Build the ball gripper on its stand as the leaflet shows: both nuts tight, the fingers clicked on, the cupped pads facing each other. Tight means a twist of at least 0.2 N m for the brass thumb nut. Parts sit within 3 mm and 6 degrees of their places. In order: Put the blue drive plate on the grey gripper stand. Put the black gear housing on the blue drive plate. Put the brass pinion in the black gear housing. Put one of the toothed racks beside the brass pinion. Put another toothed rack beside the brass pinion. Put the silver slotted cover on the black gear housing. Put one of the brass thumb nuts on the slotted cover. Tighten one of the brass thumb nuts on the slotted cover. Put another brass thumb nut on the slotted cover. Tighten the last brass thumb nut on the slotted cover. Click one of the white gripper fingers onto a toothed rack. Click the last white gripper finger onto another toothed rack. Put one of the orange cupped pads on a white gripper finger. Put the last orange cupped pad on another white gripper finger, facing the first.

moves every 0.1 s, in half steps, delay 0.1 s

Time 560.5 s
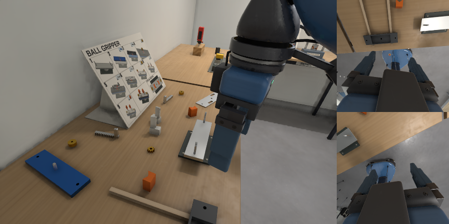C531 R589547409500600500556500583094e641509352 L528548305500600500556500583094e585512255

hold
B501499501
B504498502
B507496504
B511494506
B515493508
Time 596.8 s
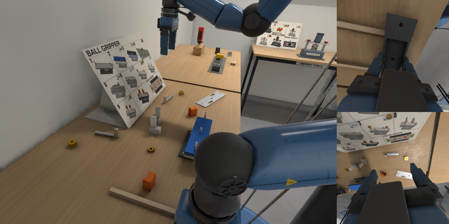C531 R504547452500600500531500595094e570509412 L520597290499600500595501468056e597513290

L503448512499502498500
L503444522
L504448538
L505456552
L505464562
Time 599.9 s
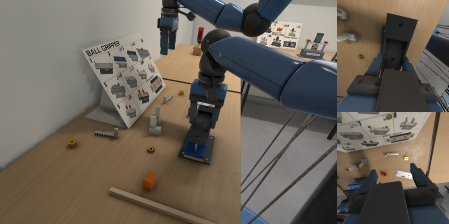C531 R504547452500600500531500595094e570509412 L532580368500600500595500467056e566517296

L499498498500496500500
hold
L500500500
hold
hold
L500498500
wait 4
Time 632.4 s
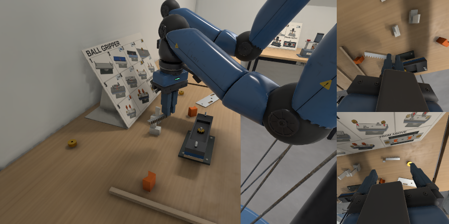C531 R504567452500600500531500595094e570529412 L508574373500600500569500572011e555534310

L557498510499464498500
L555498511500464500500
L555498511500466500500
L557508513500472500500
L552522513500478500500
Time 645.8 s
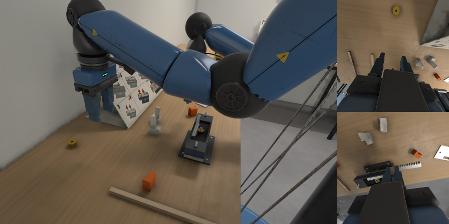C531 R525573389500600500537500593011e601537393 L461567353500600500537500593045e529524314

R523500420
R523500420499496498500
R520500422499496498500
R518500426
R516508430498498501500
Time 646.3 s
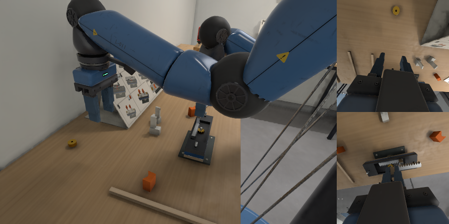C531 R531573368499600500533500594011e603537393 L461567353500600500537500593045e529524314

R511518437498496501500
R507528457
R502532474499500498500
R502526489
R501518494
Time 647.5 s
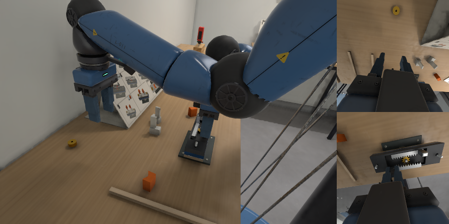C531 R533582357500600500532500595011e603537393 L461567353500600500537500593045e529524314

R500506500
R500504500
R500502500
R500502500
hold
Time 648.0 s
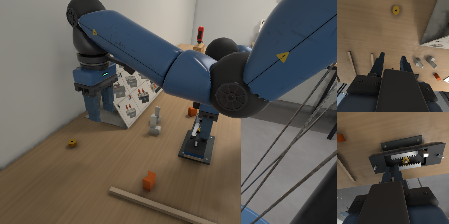C531 R533583357500600500532500595011e603537393 L461567353500600500537500593045e529524314

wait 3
R502500499
R502502499
hold
R502504499
R500506500
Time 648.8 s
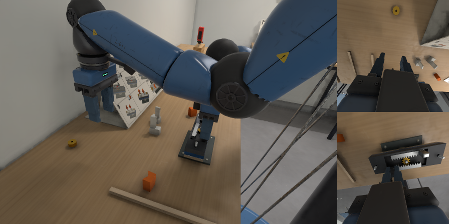C531 R533583357499600500532500595011e603537393 L461567353500600500537500593045e529524314

R500498500
hold
hold
hold
hold
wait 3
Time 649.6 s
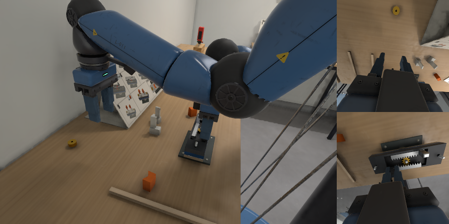C531 R533583357500600500532500595011e603537393 L461567353500600500537500593045e529524314

R502500499
hold
R501502502
hold
R501504502
R500506500
R500500500
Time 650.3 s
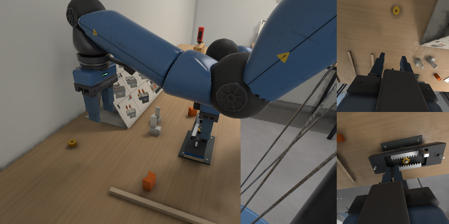C531 R533583357500600500532500595011e603537393 L461567353500600500537500593045e529524314

hold
hold
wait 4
R503498501
hold
R502498499
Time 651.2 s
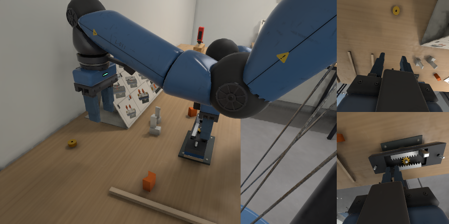C531 R533583357500600500532500595011e603537393 L461567353500600500537500593045e529524314

hold
R500500500
R500502500
R500504500
R502504499
R500504500
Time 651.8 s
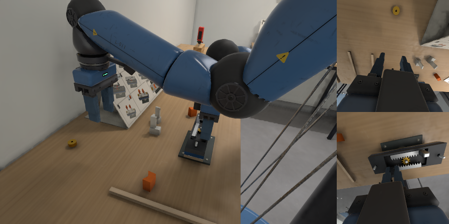C531 R533584357500600500532500595011e604537393 L461567353500600500537500593045e529524314

R500506500
R500506500
R500504500
R500504500
R500504500
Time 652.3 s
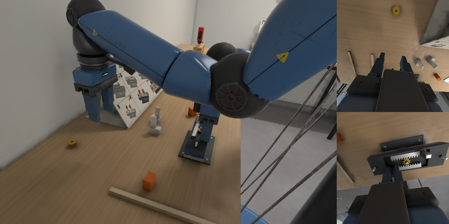C531 R533585357500600500532500595011e604537393 L461567353500600500537500593045e529524314

hold
R502504499
hold
R500500500
hold
hold
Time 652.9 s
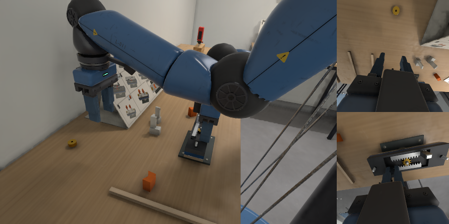C531 R533585357500600500532500595011e604537393 L461567353500600500537500593045e529524314

hold
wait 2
R502500499500500500515
R502500499500500500513
hold
hold
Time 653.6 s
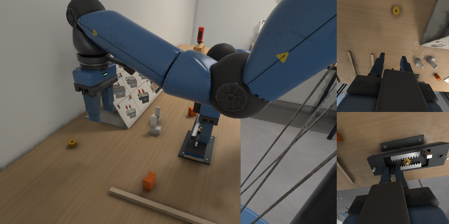C531 R533586357500600500532500595026e604537393 L461567353500600500537500593045e529524314

hold
hold
hold
hold
R500492500
R500484500
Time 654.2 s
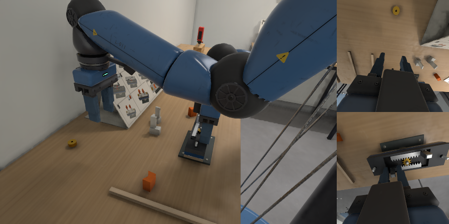C531 R533585357500600500532500595024e604537393 L461567353500600500537500593045e529524314

R500470500
R501460502500498500503
R501458504500492500500
R499464510500486500509
R499478517500476500500
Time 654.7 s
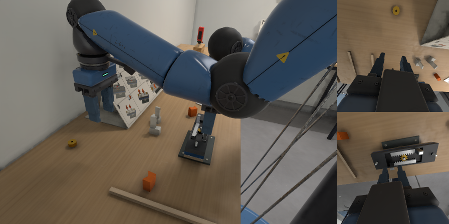C531 R533575358499600499526501596033e603537393 L461567353500600500537500593045e529524314

R502492521502468499506
R500498522502464499500
R499496520500464500506
R500496522501464502500
R501498523501464502507
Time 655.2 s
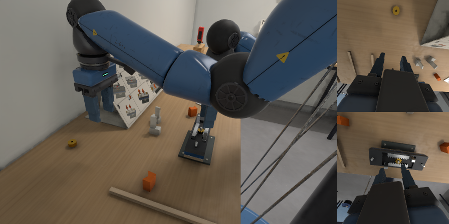C531 R533574364499600500493500600045e604537393 L461567353500600500537500593045e529524314

R504498524500464500500
R501496523500464500506
R500496522500464500500
R500498522502464499506
R501498523502464499500
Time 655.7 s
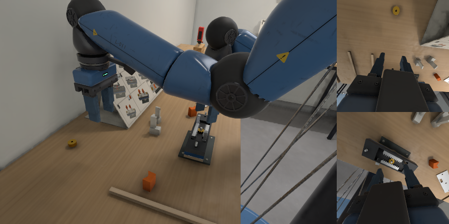C531 R533573371500600500459500591064e606537394 L461567353500600500537500593045e529524314

R501498523500464500507
R501498523500464500500
R501498523501466502503
R502496521501472502500
R502496513500478500500
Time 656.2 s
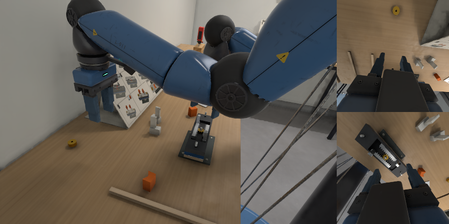C531 R534572377499600500432500573074e608537394 L461567353500600500537500593045e529524314

R499498510502484499500
R500500507502490499500
R499500503500496500500
hold
hold
hold
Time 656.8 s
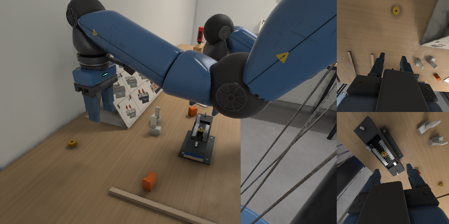C531 R533572378500600500426500567074e608537394 L461567353500600500537500593045e529524314

hold
R504500507
R506500516
R510502529
R516504542
R525506556
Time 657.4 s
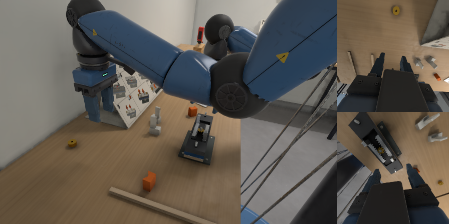C531 R536573385500600500426500567074e612537394 L461567353500600500537500593045e529524314

R530508567
R530510574
R528510575
R528510575
R529508577
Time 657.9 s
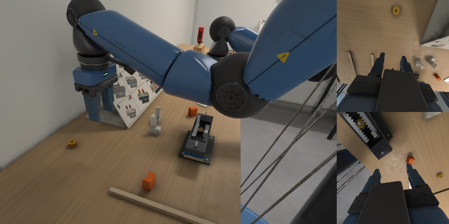C531 R544576405500600499426500567074e620536389 L461567353500600500537500593045e529524314

R529506577
R528506575
R528512575
R526518576
R526522576
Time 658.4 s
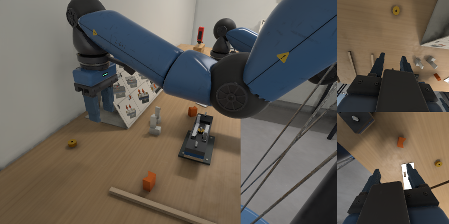C531 R551579425499600499426500567074e617536383 L461567353500600500537500593045e529524314

R525526574
R523530574
R521534575
R523534574
R522532569
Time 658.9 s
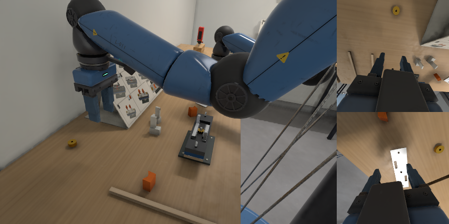C531 R558587446499600499426500567074e609537385 L461567353500600500537500593045e529524314

R517528558
R514522546
R510514529
R504508517
R501504509
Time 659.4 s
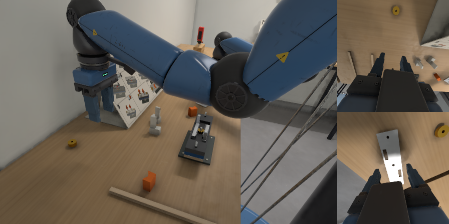C531 R561593457500600499426500567074e605537389 L461567353500600500537500593045e529524314

hold
hold
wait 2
R499502498
R499506498
R500512500
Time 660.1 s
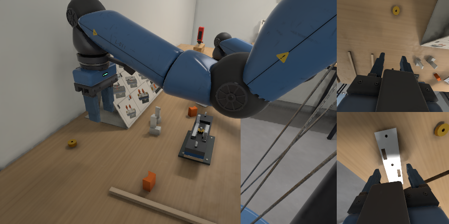C531 R561594457500600500426500567074e605537390 L461567353500600500537500593045e529524314

R500518500500500500496
R500524500
R500526500500500500494
R500524500
R501520497
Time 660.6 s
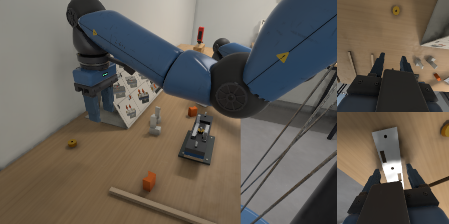C531 R561600457500600500426500567068e604537390 L461567353500600500537500593045e529524314

R501514497
R502508499
hold
R500500500
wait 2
R500500500
hold
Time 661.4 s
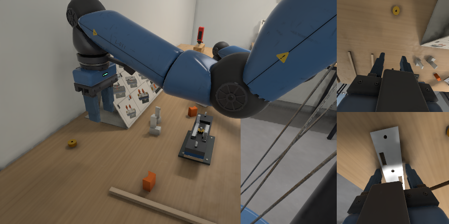C531 R561602457500600500426500567068e604537390 L461567353500600500537500593045e529524314

R500502500
hold
R500502500
hold
hold
R500500500
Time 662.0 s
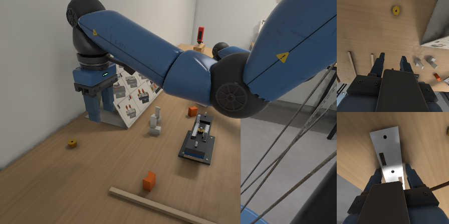C531 R561603457500600500426500567068e604537390 L461567353500600500537500593045e529524314

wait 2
R500500500500500500460
R500500500500500500460
R500498500500500500460
R500498500500500500460
R500500500500500500490
R500500500500500500490
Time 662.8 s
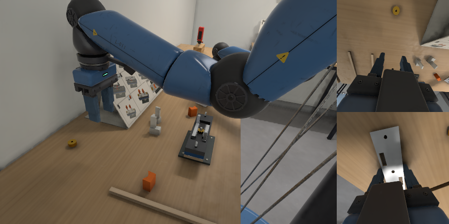C531 R561603457500600500426500567056e604537390 L461567353500600500537500593045e529524314

R500498500500500500490
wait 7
R502498499
hold
hold
R500498500
hold
hold
R500492500
R501482497
R501468494
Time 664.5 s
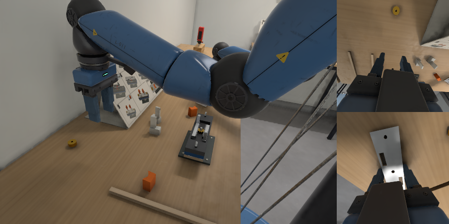C531 R561602457500600500426500567056e605537389 L461567353500600500537500593045e529524314

R502456492
R498446482500498500500
R492442469500494500500
R485452452500490500500
R478464438498488501500
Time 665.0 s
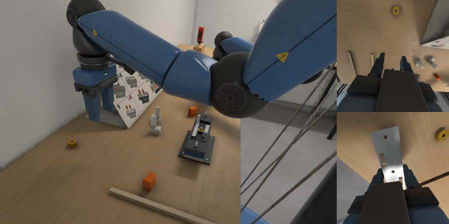C531 R560589451500600500424500565056e608537386 L461567353500600500537500593045e529524314

R475470430497486499500
R477468429498486501500
R478468431498486501500
R475470430500486500500
R474472431500486500500
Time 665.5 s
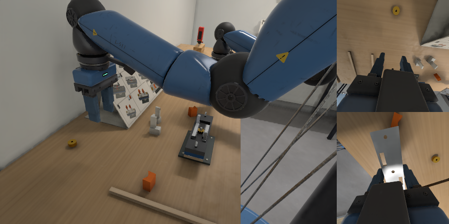C531 R553580432500600500416500555056e616536383 L461567353500600500537500593045e529524314

R474472431498486501500
R474478431498486501500
R474484428497488499500
R473492427497492499500
R471496428498494501500
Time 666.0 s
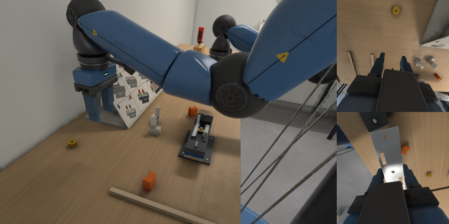C531 R546574413500600500410500544056e619536388 L461567353500600500537500593045e529524314

R472496425498492501500
R474494424498492501500
R474494424498494501500
R475496423498494501500
R475498423500492500500
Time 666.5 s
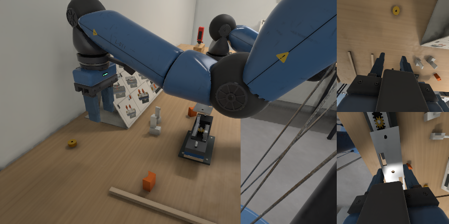C531 R539573392500600500408500538056e616536393 L461567353500600500537500593045e529524314

R475500423499492498500
R476502425497494499500
R477506429498496501500
R481512446
R487516463
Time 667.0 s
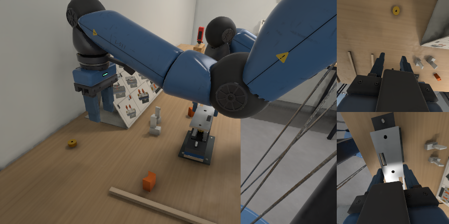C531 R533574372500600500406500533056e606537394 L461567353500600500537500593045e529524314

R493514478
R495508489
R498504497
R500502500500498500500
R500500500
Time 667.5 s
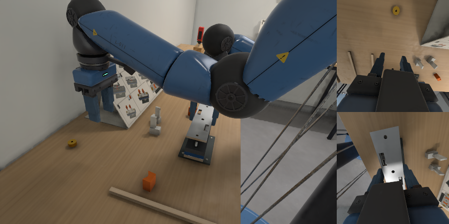C531 R532577368500600500406500533056e605537394 L461567353500600500537500593045e529524314

hold
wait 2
R500500500
R500502500
R502504499
R502504499
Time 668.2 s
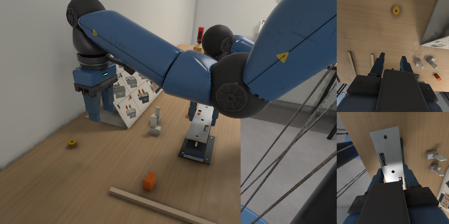C531 R531578368500600500405500532056e605537394 L461567353500600500537500593045e529524314

R500504500
R500502500
R500502500
R500504500
R500506500
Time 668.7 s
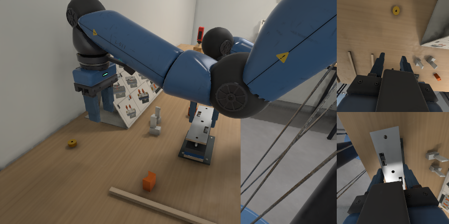C531 R531579368500600500405500532056e605537394 L461567353500600500537500593045e529524314

R500504500
R500504500
R500504500
R500506500
R500506500
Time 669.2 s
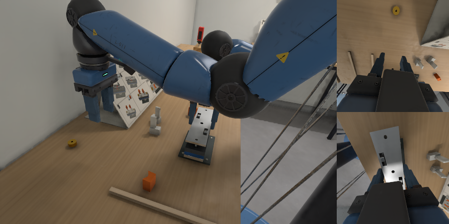C531 R531581368500600500405500532056e606537394 L461567353500600500537500593045e529524314

R500498500
hold
hold
hold
hold
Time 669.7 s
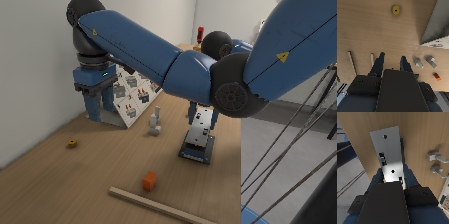C531 R531581368500600500405500532056e606537394 L461567353500600500537500593045e529524314

hold
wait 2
R502498499
hold
hold
R502500499
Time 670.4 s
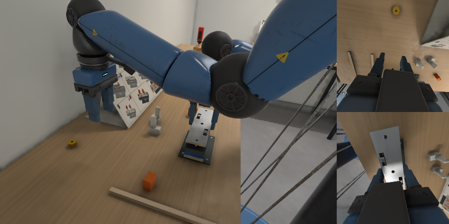C531 R532581368500600500405500532056e606537394 L461567353500600500537500593045e529524314

R502502499
R500504500
R499504498
R499504498
R500504500
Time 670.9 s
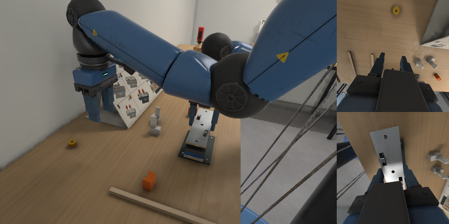C531 R532582367500600500405500532056e606537394 L461567353500600500537500593045e529524314

R500506500
R500506500
R500504500
R500504500
R500504500
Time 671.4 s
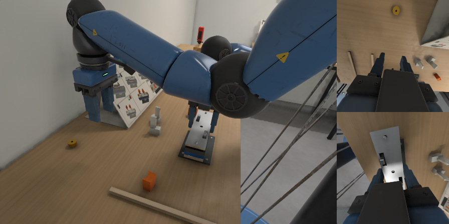C531 R531584368500600500405500532056e606537394 L461567353500600500537500593045e529524314

R502506499
R502504499
R502504499
R500504500
R500504500
